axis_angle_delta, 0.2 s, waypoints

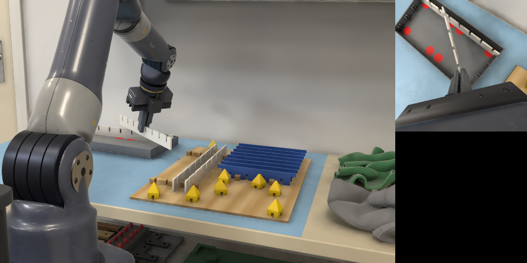R 612 101 877, 27 33 -91, 78 -63 0, 3. Base. Camera -534 -448 1171, 92 31 -23, 33 -94 2

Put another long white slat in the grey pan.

position: 1.5 2.2 0.0; rotation: 0.00 0.01 1.00 7.0; gripper: 0.0
base: 0.0 0.0 0.0
